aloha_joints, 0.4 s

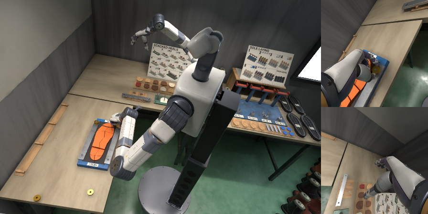R joints 72 62 -43 112 -112 94 -141, 538 -317 432, 0 0 -100, 100 0 0, 96, tips 15 -12 123, 21 106 124, 4 106 125, -13 107 122, -28 104 102. L joints 22 30 -61 115 5 -76 55, 438 61 52, 0 0 -100, -98 21 0, 7, tips 3 -31 125, 27 -61 125, 7 -45 70, -10 -41 62, -22 -41 55. Torso joints 815. Camera -39 786 1066, 22 -70 -68, -89 -43 16
[0.392, 0.530, -1.063, 2.009, 0.087, -1.320, 0.953, 0.07, 0.003, -0.031, 0.125, 0.027, -0.061, 0.125, 0.007, -0.045, 0.070, -0.010, -0.041, 0.062, -0.022, -0.041, 0.055, 1.263, 1.087, -0.754, 1.959, -1.960, 1.647, -2.458, 1.00, 0.015, -0.012, 0.123, 0.021, 0.106, 0.124, 0.004, 0.106, 0.125, -0.013, 0.107, 0.122, -0.028, 0.104, 0.102, 0.815]

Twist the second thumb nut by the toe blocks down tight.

[0.392, 0.530, -1.064, 2.008, 0.087, -1.318, 0.953, 0.07, -0.004, -0.030, 0.125, 0.034, -0.061, 0.125, 0.007, -0.045, 0.069, -0.010, -0.041, 0.061, -0.021, -0.041, 0.054, 1.263, 1.087, -0.754, 1.959, -1.960, 1.647, -2.458, 1.00, 0.015, -0.012, 0.123, 0.021, 0.106, 0.124, 0.004, 0.106, 0.125, -0.013, 0.107, 0.122, -0.028, 0.104, 0.102, 0.815]
